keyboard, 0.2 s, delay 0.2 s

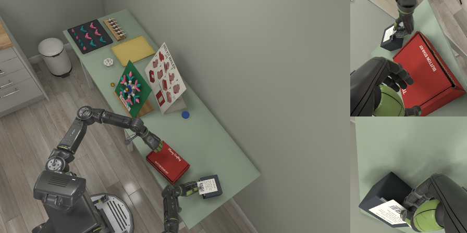R 293 1517 323, 95 0 32, 0 100 0, 0, tips 15 42 124, 21 53 125, 3 53 125, -12 48 122, -28 49 110. L 7 1439 548, 14 98 16, -76 0 65, 39, tips 15 -20 124, 21 -74 125, 4 -74 125, -13 -75 122, -27 -77 109. Base. Camera 2444, 9 88 47, 100 -10 0

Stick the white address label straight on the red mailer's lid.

R> r7 k1 j3
